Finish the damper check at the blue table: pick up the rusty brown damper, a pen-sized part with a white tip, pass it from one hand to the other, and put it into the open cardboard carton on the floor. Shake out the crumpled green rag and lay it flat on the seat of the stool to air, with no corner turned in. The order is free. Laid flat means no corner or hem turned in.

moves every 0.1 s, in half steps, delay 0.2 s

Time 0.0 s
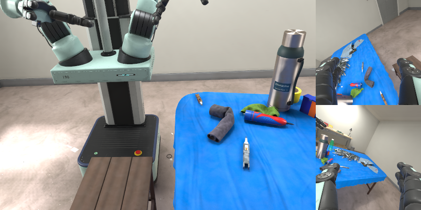C531 R423535434578509438445462426152t500408677i515590678m485590678e334476539 L510541470498550413412541525152t500592677i515409678m485409678e500495618

hold
R500504500506500498500t500504500i500497500m500497500 L507508497500498500500t500496500i500504500m500504500
R502510499512500493500t500507500i500493500m500493500 L521520494501496502500t500493500i500508500m500508500
R504518499521498488500t500510500i500490500m500490500 L532532490503494503500t500490500i500510500m500510500
R504524500527498486500t500510500i500490500m500490500 L540538487503494503500t500490500i500510500m500510500
R502524499530498484500t500509500i500490500m500490500 L544542485504492505500t500491500i500510500m500510500
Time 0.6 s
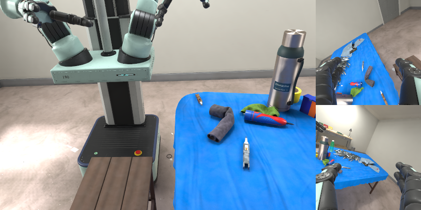C531 R423537434579510439444468423148t500414677i515585679m485585679e334476538 L513544470499550413411540524148t500586677i515416678m485416678e501494617

R504526500532498483500t500507499i500490499m500490499 L547546484502490506500t500493500i500510500m500510500
R504526500532496483500t500506499i500490499m500490499 L549550483504490505500t500494500i500510500m500510500
R504526499532496483500t500506500i500490500m500490500 L552552484504490505500t500494500i500511500m500511500
R504526499532498483500t500507500i500490500m500490500 L552550484503490503500t500493500i500511500m500511500
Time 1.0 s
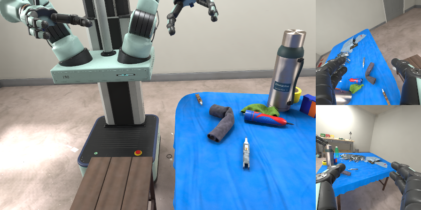C531 R424542434581513443443493418123t500425677i515571678m485571678e335477535 L523553466502552415409536520124t500575677i515429678m485429678e506492610

R506526500532498483500t500508500i500489500m500489500 L552550484503490503500t500493500i500511500m500511500
R504526500532498483500t500508500i500488500m500488500 L552550484503490503500t500492500i500511500m500511500
R502526499532498483500t500508500i500488500m500488500 L552550484503490503500t500492500i500511500m500511500
R504526499531498482500t500508500i500488500m500488500 L551552487504490505500t500491500i500511500m500511500
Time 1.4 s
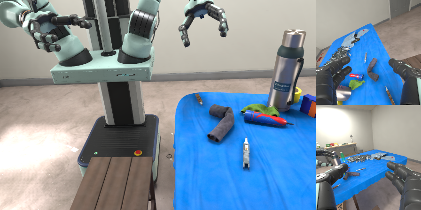C531 R425548434584516448446520419102t500434677i515558678m485558678e335478530 L534564463506555416406532515102t500567677i515442678m485442678e514490602

R504526499531496482500t500509500i500489500m500489500 L551554487504490505500t500491500i500512500m500512500
R504528499532496483500t500509500i500489500m500489500 L551554487503492503500t500491500i500512500m500512500
R504528499532498483500t500509500i500489500m500489500 L550554490503492501500t500491500i500512500m500512500
R504528500530498484500t500509500i500488500m500488500 L550554491503492501500t500491500i500505500m500505500
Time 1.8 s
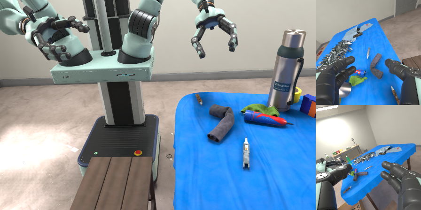C531 R426554434587517454452546426078t500444677i515545678m485545678e336480524 L545576460509557418405528509078t500556677i515455678m485455678e523491593

R504526500530498484500t500510500i500488500m500488500 L548554490503492503500t500490500i500505500m500505500
R504526499532498483500t500511500i500488500m500488500 L546554491503492503500t500489500
R504528499532496483500t500511500i500495500m500495500 L547556493503494503500t500494500i500501500m500501500
R504526499531496482500t500511500i500495500m500495500 L547556493503494501500t500493498i500507498m500507498
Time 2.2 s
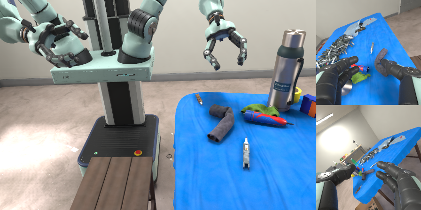C531 R427560434590516459459568439053t500455677i515531678m485531678e336483518 L556588457512558420404526505058t500545677i515464678m485464678e533495585

R504528500531498482500t500511500i500497500m500497500 L547556493503494501500t500498500i500501500m500501500
R504528500532498483500t500511500 L547554493503494501500t500497500i500501500m500501500
R504526499532498483500t500507498i500493498m500493498 L545552494503494501500i500497501m500497501
R504526499530498484500t500501500i500499500m500499500 L538548494503494501500i500498500m500498500
